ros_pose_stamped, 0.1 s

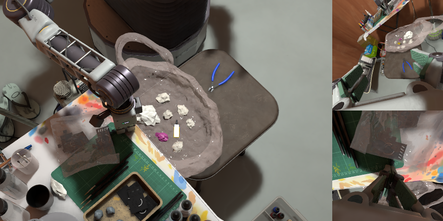R 605 -542 698, 0 -2 -100, -92 40 -1, 0. L 488 16 775, 48 -71 -51, -86 -29 -41, 112. Camera 980 -718 1698, -31 27 -91, 64 77 1
right_pose: {position: {x: 0.6047, y: -0.5424, z: 0.6983}, orientation: {x: 0.549, y: -0.836, z: 0.010, w: 0.006}}
right_gripper: {position: 0.0000}
left_pose: {position: {x: 0.4884, y: 0.0158, z: 0.7755}, orientation: {x: 0.644, y: -0.585, z: 0.479, w: 0.114}}
left_gripper: {position: 0.1120}

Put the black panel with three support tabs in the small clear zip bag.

right_pose: {position: {x: 0.6035, y: -0.5418, z: 0.6977}, orientation: {x: 0.549, y: -0.836, z: 0.009, w: 0.006}}
left_pose: {position: {x: 0.4885, y: 0.0158, z: 0.7754}, orientation: {x: 0.644, y: -0.585, z: 0.480, w: 0.114}}
